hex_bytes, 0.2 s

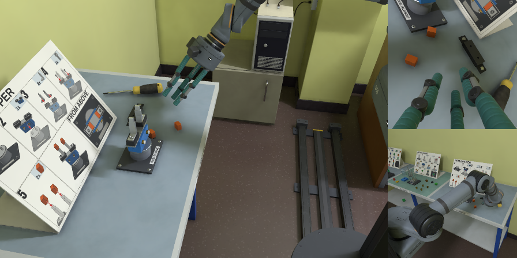R -70 673 910, -61 74 -28, -77 -64 -2, 36. Base. Camera 733, 0 67 75, 100 1 0

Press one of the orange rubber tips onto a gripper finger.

9847B5837AAB81D8BBB8C800800800
